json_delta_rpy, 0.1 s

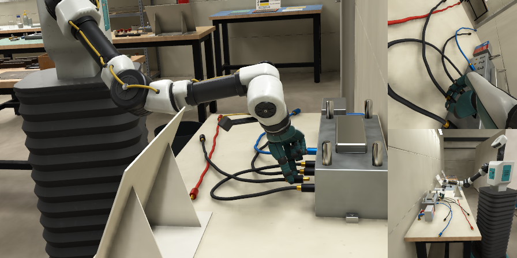R 517 -458 56, 24 -21 -95, 24 96 -15, 11, tips 15 32 124, 24 57 125, 7 59 126, -10 43 56, -22 42 51. Base. Camera 322 -1542 521, -1 96 -29, 100 -1 -9

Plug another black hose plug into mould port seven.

{"arm": {"position": {"x": 3.0, "y": -0.5, "z": -0.2}, "rotation": {"roll": 0.1, "pitch": -0.1, "yaw": 0.2}, "grip": 0.00}}
